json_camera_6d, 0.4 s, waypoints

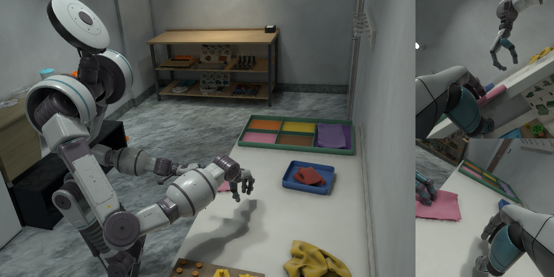R 146 238 1623, 12 85 51, 59 -48 66, 41, tips 21 27 153, 30 88 155, 6 88 155. L 2 226 1836, 76 65 8, -58 61 54, 47, tips 21 -27 153, 30 -93 155, 6 -94 155. Base. Camera 1024, -7 -89 -45
{"right": {"position": [0.146, 0.238, 1.623], "rotation": [-0.801, -0.217, 0.558, 0.586, -0.476, 0.656], "gripper": 0.041, "thumb": [0.021, 0.027, 0.153], "index": [0.030, 0.088, 0.155], "middle": [0.006, 0.088, 0.155]}, "left": {"position": [0.002, 0.226, 1.836], "rotation": [-0.300, 0.453, -0.839, -0.578, 0.614, 0.538], "gripper": 0.047, "thumb": [0.021, -0.027, 0.153], "index": [0.030, -0.093, 0.155], "middle": [0.006, -0.094, 0.155]}, "base": [0.000, 0.000, 0.000]}

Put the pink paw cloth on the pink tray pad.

{"right": {"position": [0.146, 0.238, 1.623], "rotation": [-0.801, -0.215, 0.558, 0.586, -0.473, 0.658], "gripper": 0.042, "thumb": [0.021, 0.028, 0.153], "index": [0.030, 0.088, 0.155], "middle": [0.006, 0.088, 0.155]}, "left": {"position": [0.007, 0.222, 1.832], "rotation": [-0.300, 0.453, -0.840, -0.581, 0.611, 0.537], "gripper": 0.029, "thumb": [0.022, -0.033, 0.153], "index": [0.030, -0.082, 0.155], "middle": [0.006, -0.083, 0.155]}, "base": [0.000, 0.000, 0.000]}
